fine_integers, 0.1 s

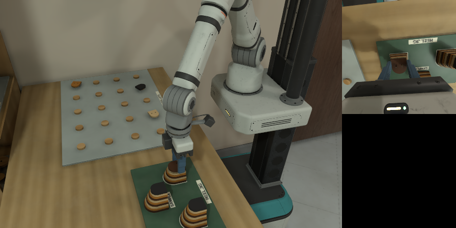R 449 381 66, -1 0 -100, -5 100 0, 41. Base. Camera 630 1005 709, -20 -79 -58, -97 25 0
44871,38068,6620,787,-31326,32,4146,0,0,0

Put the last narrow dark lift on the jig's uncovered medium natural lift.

44854,37976,6097,786,-31330,26,3148,0,3,1
